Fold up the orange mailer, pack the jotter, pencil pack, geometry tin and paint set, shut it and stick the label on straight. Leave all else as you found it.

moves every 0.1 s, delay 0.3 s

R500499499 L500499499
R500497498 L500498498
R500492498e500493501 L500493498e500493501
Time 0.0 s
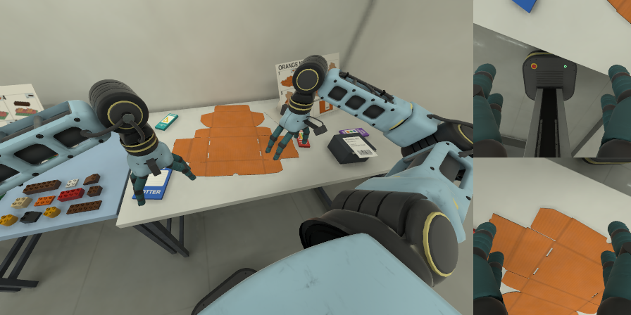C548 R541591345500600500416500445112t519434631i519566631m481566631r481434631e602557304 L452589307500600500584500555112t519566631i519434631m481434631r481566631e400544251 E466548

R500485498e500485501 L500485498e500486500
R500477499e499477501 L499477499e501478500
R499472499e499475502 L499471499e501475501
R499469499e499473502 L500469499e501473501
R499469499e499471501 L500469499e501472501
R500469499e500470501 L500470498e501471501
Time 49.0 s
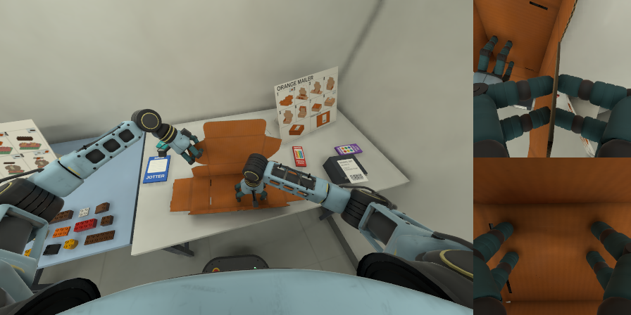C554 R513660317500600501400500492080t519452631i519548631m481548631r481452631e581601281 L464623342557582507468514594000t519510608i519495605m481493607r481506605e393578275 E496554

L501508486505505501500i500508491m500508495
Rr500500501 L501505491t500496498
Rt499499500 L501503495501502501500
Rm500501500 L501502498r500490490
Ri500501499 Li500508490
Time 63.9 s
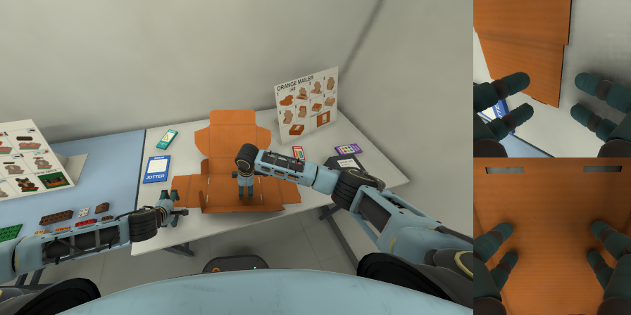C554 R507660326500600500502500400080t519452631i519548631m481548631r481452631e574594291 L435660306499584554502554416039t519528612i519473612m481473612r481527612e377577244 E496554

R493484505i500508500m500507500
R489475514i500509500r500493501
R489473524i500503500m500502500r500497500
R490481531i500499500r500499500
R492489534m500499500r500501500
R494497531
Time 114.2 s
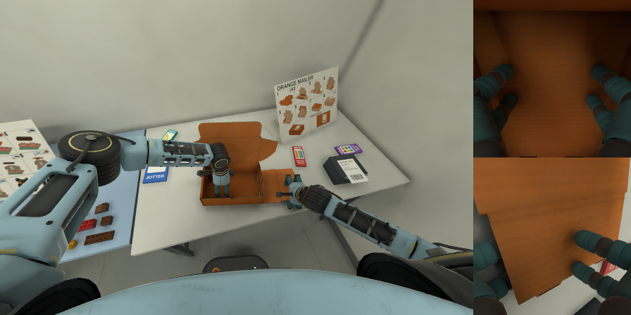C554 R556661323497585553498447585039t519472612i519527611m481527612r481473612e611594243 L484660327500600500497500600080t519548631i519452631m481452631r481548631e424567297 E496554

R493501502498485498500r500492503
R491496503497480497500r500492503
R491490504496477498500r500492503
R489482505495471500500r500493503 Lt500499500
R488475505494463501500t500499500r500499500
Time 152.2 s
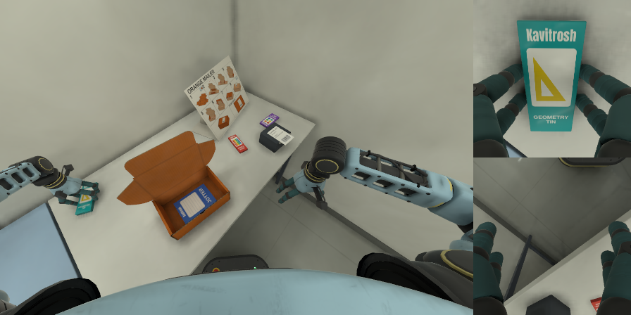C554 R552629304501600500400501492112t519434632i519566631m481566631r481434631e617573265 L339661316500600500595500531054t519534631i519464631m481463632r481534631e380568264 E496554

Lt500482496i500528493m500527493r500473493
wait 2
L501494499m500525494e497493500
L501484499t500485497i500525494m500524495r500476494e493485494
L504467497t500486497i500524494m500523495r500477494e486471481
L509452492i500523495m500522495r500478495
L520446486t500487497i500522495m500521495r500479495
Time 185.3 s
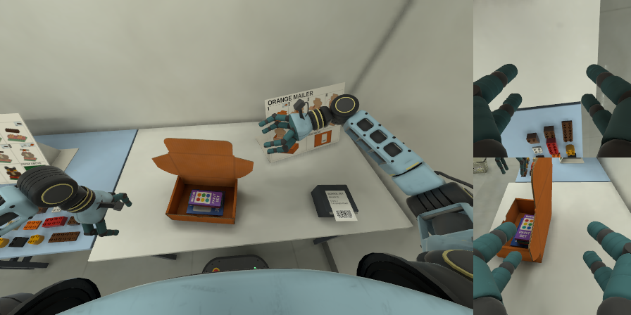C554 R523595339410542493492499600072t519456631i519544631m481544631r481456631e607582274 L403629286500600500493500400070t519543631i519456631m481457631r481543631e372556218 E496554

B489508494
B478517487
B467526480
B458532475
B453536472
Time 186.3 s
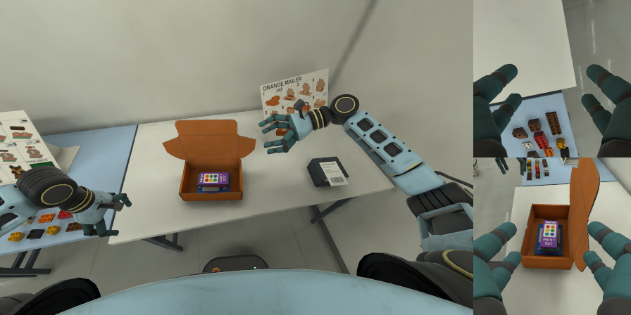C554 R523594339410542493492499600072t519456631i519544631m481544631r481456631e609582279 L403629286500600500493500400070t519543631i519456631m481457631r481543631e374556220 E496554

hold
hold
hold
hold
hold
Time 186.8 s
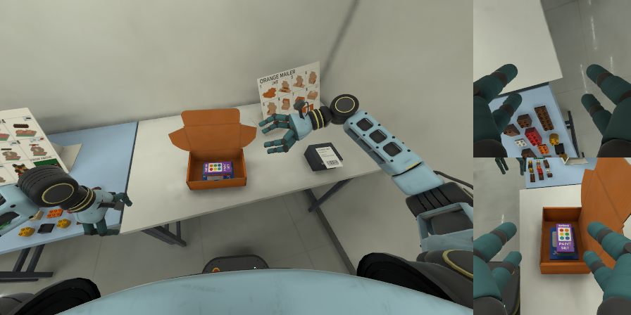C554 R524594339410543494492499600072t519456631i519544631m481544631r481456631e608583276 L404630286500600501493501400070t519543631i519456631m481457631r481543631e373556220 E496554

hold
hold
hold
hold
hold
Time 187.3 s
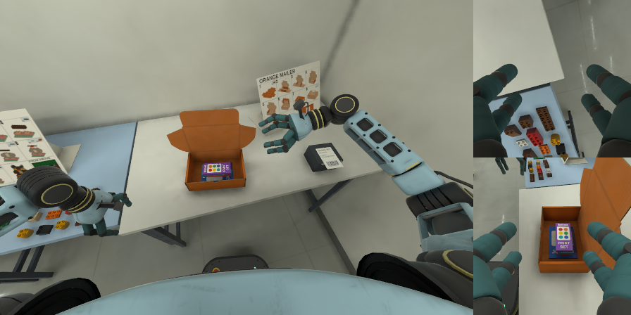C554 R523594339410542493492499600072t519456631i519544631m481544631r481456631e608582275 L403629286500600500493500400070t519543631i519456631m481457631r481543631e372556218 E496554

hold
hold
R498498505t500512500i500488500m500488500r500512500 L500497503503514496500t500488500i500512500m500512500r500488500
R497497511 L501495508505529493500
R495496516501500500500t500512500i500488500m500488500r500512500 L502491518508540491500t500488500i500512500m500512500r500488500
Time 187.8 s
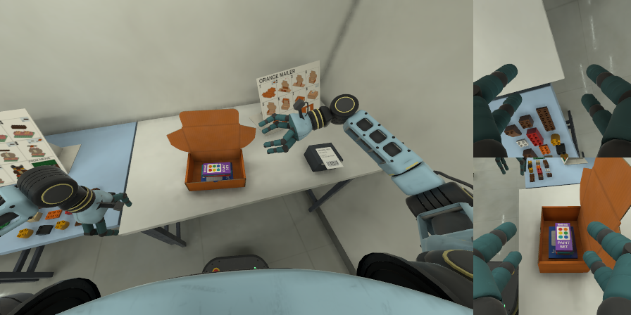C554 R523595339410542493492499600072t519456631i519544631m481544631r481456631e607582274 L403629285500600500493500400070t519543631i519456631m481457631r481543631e372556218 E496554

R495497518t500510500i500489500m500489500r500511500 L503487527510544491500t500497500i500504500m500504500r500496500
R495497519t500507499i500490498m500490498r500510498 L505482538512545491500t500489498i500517497m500517497r500484497
R496498519t500504500i500496500m500496500r500504500 L506479547514545492500t500496499i500505499m500505499r500495499
R496498519t500506499i500490498m500490498r500510498 L508477555516545493500t500488497i500516496m500516496r500483496
R496499519t500513497i500481495m500481495r500519495 L510476560517544493500t500503501i500496501m500496501r500504501
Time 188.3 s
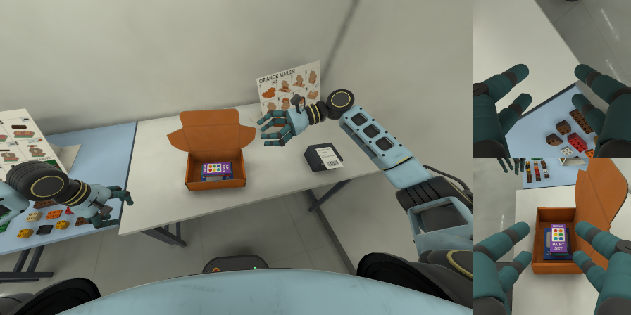C554 R522594344410542493492499600043t519471631i519530631m481530631r481470631e604583278 L404626292511599506452511413046t519531631i519468631m481468631r481531631e372556218 E496554

R496499518t500503499i500495499m500495499r500505499 L512477564518542494500
R496499518501500500500t500496501i500506501m500505501r500494501 L514478565519541495500
R496500518i500511503m500511503r500489503e488498510 L517479566521540496500e506487553
R496500518e484496515 L519481565523540497500
R495500518e483495515 L520483563525540498500
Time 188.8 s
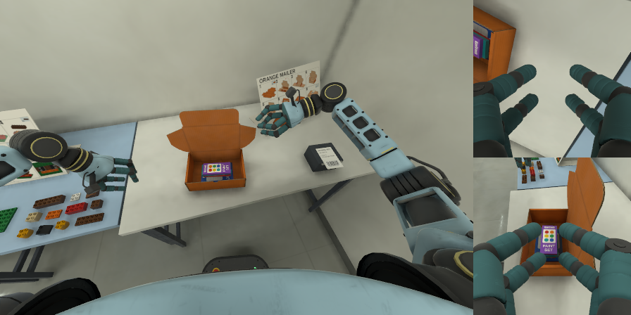C554 R520593352410542493492499600019t519481629i519516628m481516628r481484628e598583285 L408617316528595515413532461036t519527631i519475630m481475630r481525631e371553233 E496554

R495500518 L521485560526539499500
R494502517 L522489554528539499500
R493502517 L523492547529538500500
R492502516 L522496538531537500500
R490501515501501500500 L520498529532536501500
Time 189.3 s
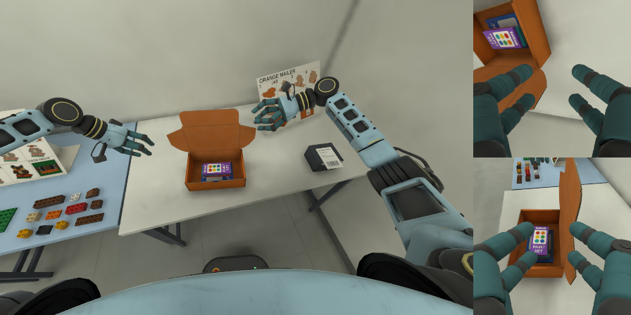C554 R518594360410542493491498600035t519474631i519526631m481526631r481475631e592581290 L416610342544587523411538525040t519528631i519472631m481472631r481528631e374548254 E496554

R487501511 L516500520533535502500
R485501508 L511501512532532502500
R488501504 L507501505524522502500
L503501501513512501500
hold
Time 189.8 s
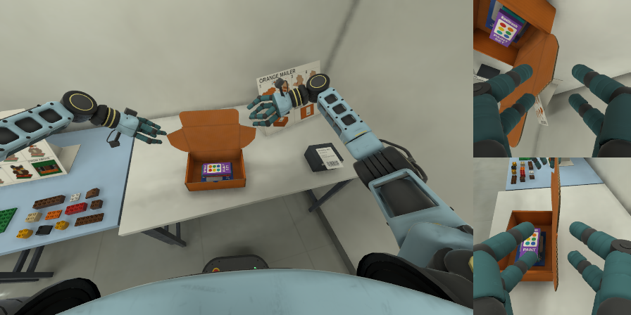C554 R514595366410542493492497600035t519474631i519526631m481526631r481474631e584579295 L425608356558575531439514578040t519528631i519472631m481472631r481528631e379552264 E496554

hold
hold
hold
hold
R501499498
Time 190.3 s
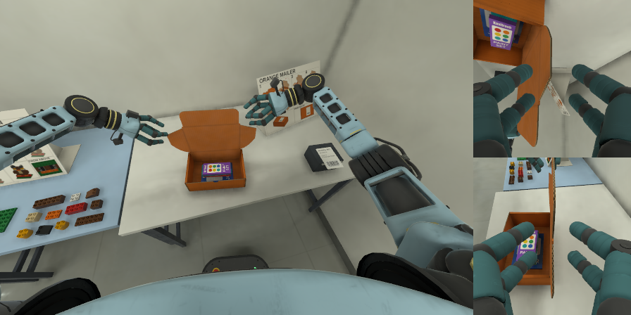C554 R511595367410542494492497600035t519474631i519526631m481526631r481474631e582579297 L426609358562571534452500588040t519528631i519472631m481472631r481528631e379555264 E496554

hold
hold
R501499498
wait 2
R481499497499500500500t500506500i500495500m500495500r500505500
R462499496497500500500t500510500
R452499495t500505500i500495500m500495500r500505500
R455499495t500505500i500495500m500495500r500505500
R468499496t500505500i500495500m500495500r500505500
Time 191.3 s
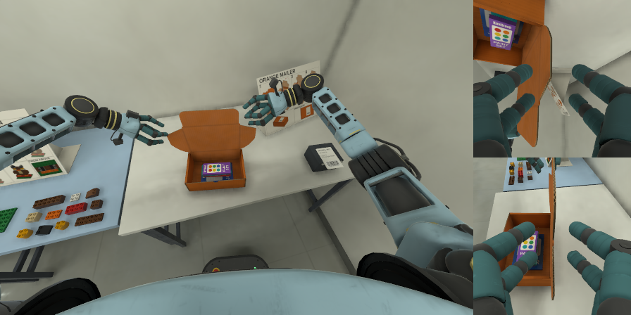C554 R509595367410542494492498600031t519477631i519524631m481524631r481476631e581579297 L426609357562571534452501588040t519528631i519472631m481472631r481528631e379555264 E496554

R481499497i500495500m500495500r500505500
Rt500505500i500495500m500495500r500505500
R498499498501500500500t500505500i500495500m500495500r500505500
R500500496505500500500t500505500i500495500m500495500r500505500
R501500494511500501500t500505500i500495500m500495500r500505500
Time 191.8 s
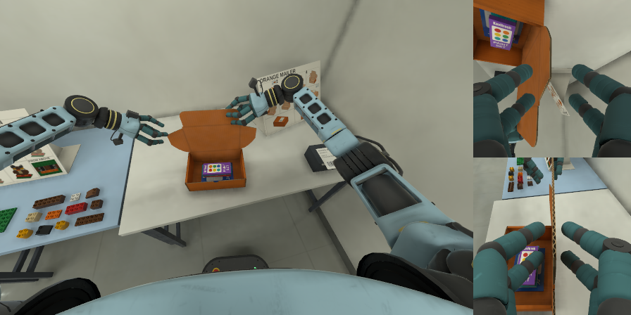C554 R494595366410542493492500600015t519486631i519517631m481517631r481483631e574580299 L426609357562571534452501588040t519528631i519472631m481472631r481528631e380555264 E496554

R502501489523500502500t500505500i500495500m500495500r500505500e522514486
R503503484535500503500t500505500i500495500m500495500r500505500e531521477
R503505480544500504500i500498500m500495500r500505500e533526470
R503508480548499505500i500499500m500495500r500500499e529529466
R502511481549499505500t500504498i500490496m500494497r500509496
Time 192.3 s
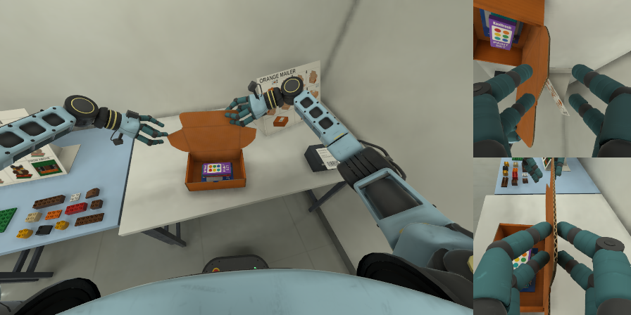C554 R494595364409542500492484598002t519493631i519511631m481510631r481490631e577582297 L426609357562571534452501588040t519528631i519472631m481472631r481528631e380555264 E496554

R502514484549499504500t500512493i500474487m500482489r500523488
R501516486549500504500t500519488i500462477m500473480r500535478
R502519489549500504500t500518488i500460474m500472479r500537475
R502521492549500504500t500516489m500472479r500536476
R502522494550500504500r500534477
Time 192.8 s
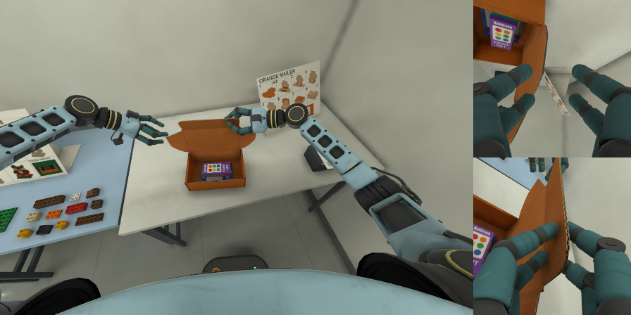C554 R494598358407528524495426567000t519500628i519514633m481504629r481489632e588593285 L426609358562571534452501588040t519528631i519472631m481472631r481528631e379555265 E496554

R501524497550501504500r500533478
R501525500549501504500
R501525502549501504500
R501524505548501504500
R501522506544501504500i500463476m500469478r500530480
